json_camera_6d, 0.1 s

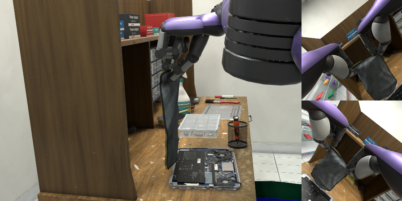R 94 -110 1187, -29 94 19, -96 -28 -9, 0, tips 26 69 218, 42 91 220, 11 91 219, -18 75 98, -39 74 89. L 54 -88 1027, -37 84 39, 83 49 -27, 0, tips 26 -65 218, 29 -90 220, 11 -79 109, -18 -75 98, -39 -73 89. Camera 502, -6 -97 -22
{"right": {"position": [0.094, -0.110, 1.187], "rotation": [0.033, 0.213, -0.977, -0.955, -0.280, -0.093], "gripper": 0.000, "thumb": [0.026, 0.069, 0.218], "index": [0.042, 0.091, 0.220], "middle": [0.011, 0.091, 0.219], "ring": [-0.018, 0.075, 0.098], "little": [-0.039, 0.074, 0.089]}, "left": {"position": [0.054, -0.088, 1.027], "rotation": [0.424, -0.223, 0.878, 0.825, 0.494, -0.273], "gripper": 0.000, "thumb": [0.026, -0.065, 0.218], "index": [0.029, -0.090, 0.220], "middle": [0.011, -0.079, 0.109], "ring": [-0.018, -0.075, 0.098], "little": [-0.039, -0.073, 0.089]}}

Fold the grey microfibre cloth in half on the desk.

{"right": {"position": [0.095, -0.110, 1.187], "rotation": [0.032, 0.214, -0.976, -0.955, -0.280, -0.093], "gripper": 0.000, "thumb": [0.029, 0.096, 0.208], "index": [0.038, 0.075, 0.214], "middle": [0.010, 0.080, 0.214], "ring": [-0.018, 0.076, 0.097], "little": [-0.038, 0.074, 0.089]}, "left": {"position": [0.054, -0.088, 1.027], "rotation": [0.424, -0.224, 0.878, 0.825, 0.495, -0.272], "gripper": 0.000, "thumb": [0.029, -0.093, 0.208], "index": [0.034, -0.063, 0.209], "middle": [0.011, -0.079, 0.109], "ring": [-0.017, -0.075, 0.098], "little": [-0.038, -0.072, 0.089]}}
